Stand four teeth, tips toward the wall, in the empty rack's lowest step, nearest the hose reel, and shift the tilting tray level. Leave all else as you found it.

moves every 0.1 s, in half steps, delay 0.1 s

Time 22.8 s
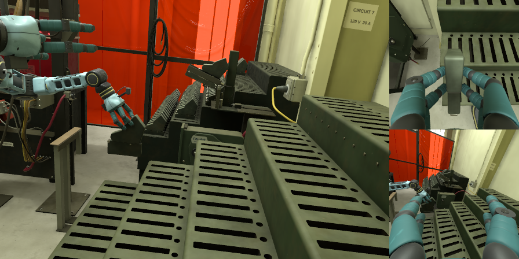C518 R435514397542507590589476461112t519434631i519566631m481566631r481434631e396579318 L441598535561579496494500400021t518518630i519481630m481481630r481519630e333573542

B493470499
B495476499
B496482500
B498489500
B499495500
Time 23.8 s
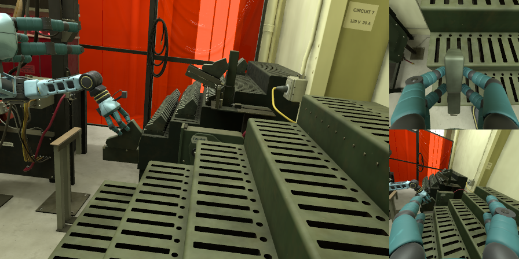C518 R434514386542508590589476460112t519434631i519566631m481566631r481434631e395579306 L441599523561579496493500400021t518518630i519481630m481481630r481519630e332573530

L486494482
L482512473
L476540453
L472558438501498498500
L471570426
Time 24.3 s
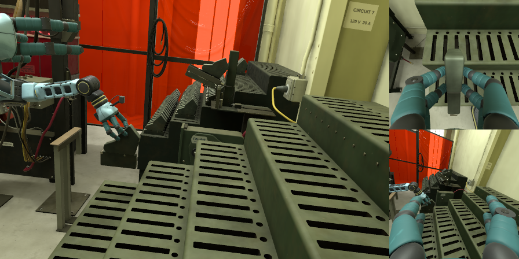C518 R434514386542508590589476460112t519434631i519566631m481566631r481434631e395579306 L439607517561579496494500400021t518519630i519481630m481481630r481519630e330577528

L470576423
L473574427
L473570436501500498500e488536474
L478560454e492530476
L484548470e495522482
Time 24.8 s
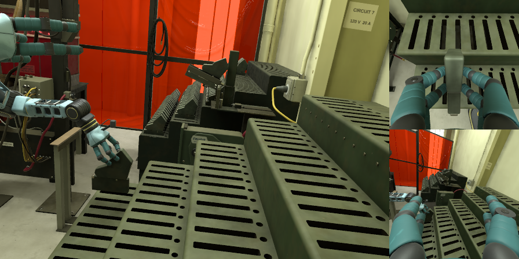C518 R434514385542508590589476460112t519434631i519566631m481566631r481434631e395579305 L435626504562579497495501400021t518518630i519481630m481482630r481519630e326586522

L488532483e499514488
L489518490e501506494
Le504502497
L491490496
L491482496
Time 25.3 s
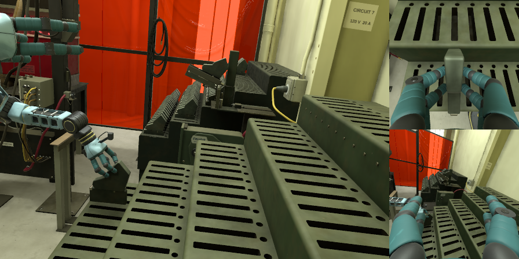C518 R434514385542507590589476460112t519434631i519566631m481566631r481434631e395579306 L435634502562579497494501400021t518518630i519481630m481481630r481519630e325589519

hold
hold
L493494497
L495508496499500497500
L494518495
